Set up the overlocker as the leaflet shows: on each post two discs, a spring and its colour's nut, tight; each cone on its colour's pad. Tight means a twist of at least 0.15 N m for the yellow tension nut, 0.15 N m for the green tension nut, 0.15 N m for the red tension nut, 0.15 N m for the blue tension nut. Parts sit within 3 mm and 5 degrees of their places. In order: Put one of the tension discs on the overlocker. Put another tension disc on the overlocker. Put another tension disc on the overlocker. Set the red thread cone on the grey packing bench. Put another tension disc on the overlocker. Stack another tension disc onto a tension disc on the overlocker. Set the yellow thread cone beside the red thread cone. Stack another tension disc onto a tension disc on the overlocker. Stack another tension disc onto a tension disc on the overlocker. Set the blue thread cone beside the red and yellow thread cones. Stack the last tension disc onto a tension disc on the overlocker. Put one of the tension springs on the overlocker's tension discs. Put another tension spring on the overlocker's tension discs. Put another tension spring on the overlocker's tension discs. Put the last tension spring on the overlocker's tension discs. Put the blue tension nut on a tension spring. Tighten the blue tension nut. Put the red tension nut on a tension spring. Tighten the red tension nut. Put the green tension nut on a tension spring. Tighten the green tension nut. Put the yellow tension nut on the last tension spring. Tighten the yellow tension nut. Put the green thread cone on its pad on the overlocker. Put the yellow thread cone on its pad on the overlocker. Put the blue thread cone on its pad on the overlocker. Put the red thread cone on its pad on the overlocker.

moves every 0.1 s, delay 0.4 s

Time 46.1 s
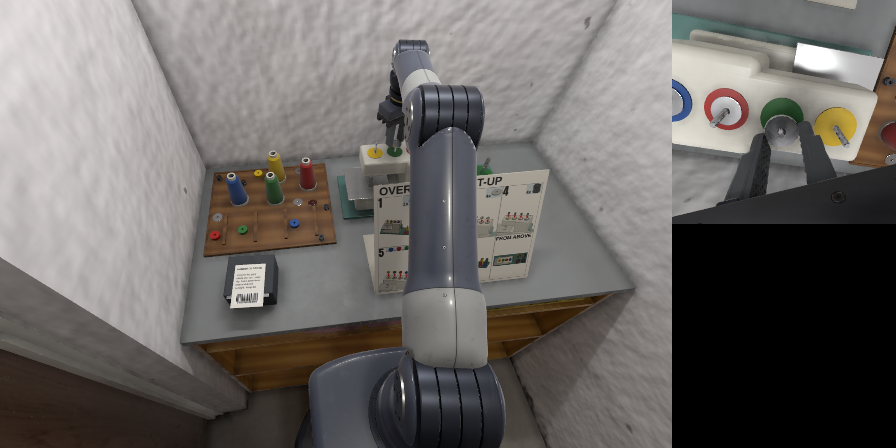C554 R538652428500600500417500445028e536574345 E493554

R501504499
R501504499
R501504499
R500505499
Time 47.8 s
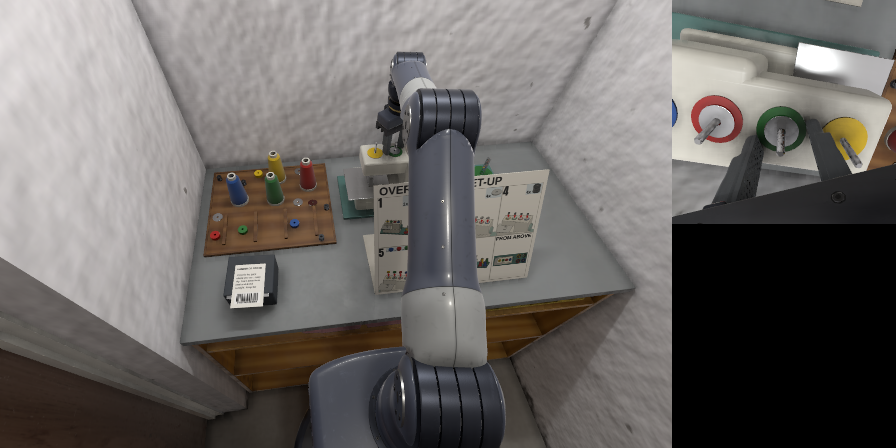C554 R538658428500600500417500445042e536576347 E493554

R466477503502503501500
R456488504502503501500
R451499504502503501500
R451505504503504501500
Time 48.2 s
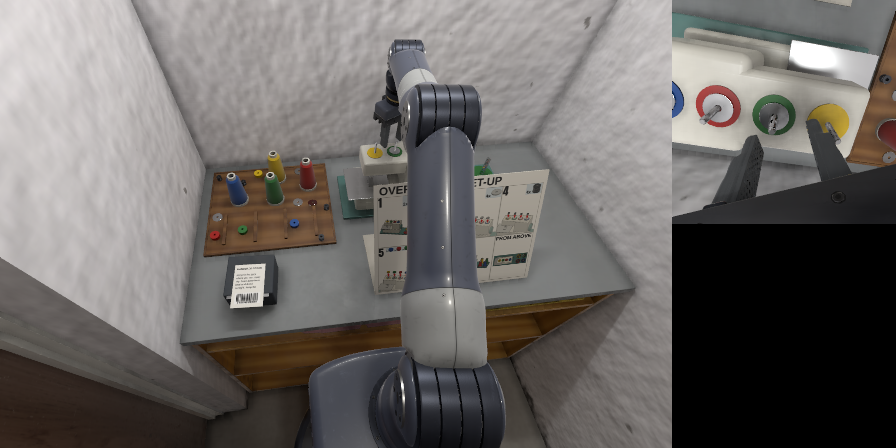C554 R534650428500600501416500446042e535573345 E493554

R452510505503504502500
R453513505503504502500
R455518505503504502500
R455521504503503502500
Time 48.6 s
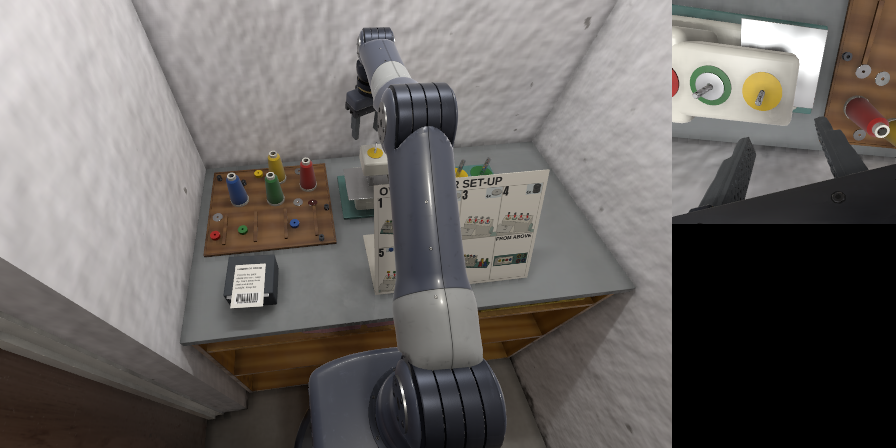C554 R515646430498600504414501450057e526572345 E493554

R457524504503503502500
R459526504503503502500
R465529504502503501500
R474529503502503501500
